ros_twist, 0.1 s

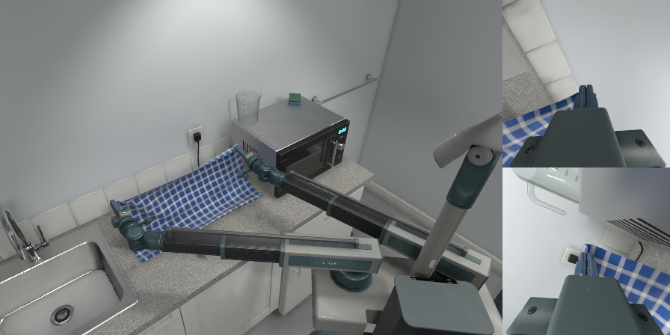R 632 669 1148, 77 64 -5, 17 -28 -94, 2. L 196 1104 1148, 71 70 -5, 21 -14 97, 2. Camera -704 448 2107, 78 9 -62, 12 -99 0

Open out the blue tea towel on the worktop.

right_twist: {linear: {x: 0.002, y: 0.005, z: 0.062}, angular: {x: 0.00, y: 0.00, z: 0.00}}
right_gripper: {position: 0.001}
left_twist: {linear: {x: 0.000, y: 0.002, z: 0.089}, angular: {x: 0.00, y: 0.00, z: 0.00}}
left_gripper: {position: 0.005}
